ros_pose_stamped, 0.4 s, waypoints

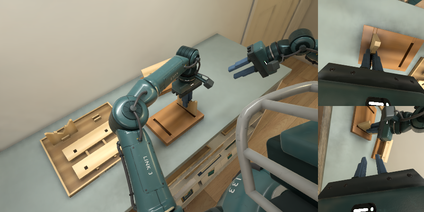R 471 -178 190, 43 61 -67, 39 55 74, 26. L 498 -13 64, -9 -2 -100, -33 94 1, 8. Base. Camera 20 260 672, 63 -20 -75, -35 -94 -3
right_pose: {position: {x: 0.4710, y: -0.1781, z: 0.1899}, orientation: {x: 0.277, y: 0.871, z: 0.386, w: 0.122}}
right_gripper: {position: 0.0264}
left_pose: {position: {x: 0.4983, y: -0.0134, z: 0.0643}, orientation: {x: 0.168, y: -0.985, z: 0.004, w: 0.046}}
left_gripper: {position: 0.0081}
base: {forward: 0.0000, left: 0.0000, turn_left: 0.000}

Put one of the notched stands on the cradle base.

right_pose: {position: {x: 0.4710, y: -0.1780, z: 0.1899}, orientation: {x: 0.277, y: 0.871, z: 0.386, w: 0.122}}
left_pose: {position: {x: 0.4999, y: -0.0128, z: 0.0564}, orientation: {x: 0.172, y: -0.984, z: 0.005, w: 0.042}}
left_gripper: {position: 0.0002}
base: {forward: -0.0002, left: 0.0000, turn_left: 0.000}
